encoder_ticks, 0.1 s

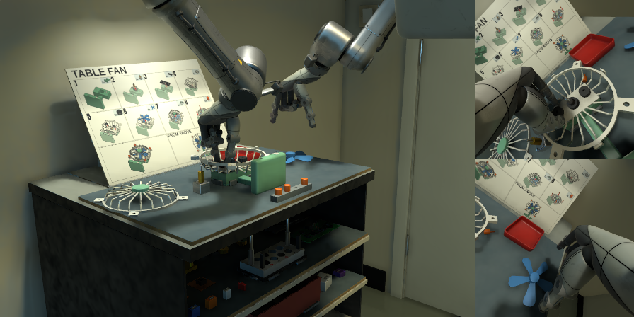R joints 81 59 -124 103 15 -32 111, 664 -261 113, 0 0 -100, 99 13 0, 74, tips 9 -10 133, 17 112 134, 6 47 80, -11 43 71. L joints 84 25 -122 99 29 -58 128, 624 3 66, 1 1 -100, -100 1 -1, 14, tips 15 -29 134, 16 -69 135, 7 -49 68, -11 -46 60. Torso joints 833. Camera -245 675 346, 75 -62 -25, -64 -77 -2
2969,2722,639,3215,2213,1683,3316,74,9,-10,133,17,112,134,6,47,80,-11,43,71,3001,2335,660,3175,2375,1389,3502,14,15,-29,134,16,-69,135,7,-49,68,-11,-46,60,833

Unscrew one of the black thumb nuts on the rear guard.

2969,2723,639,3215,2213,1683,3316,74,9,-10,133,17,112,134,6,47,80,-11,44,71,2998,2395,623,3134,2193,1665,3335,14,14,-28,134,17,-71,135,7,-47,72,-11,-45,66,833
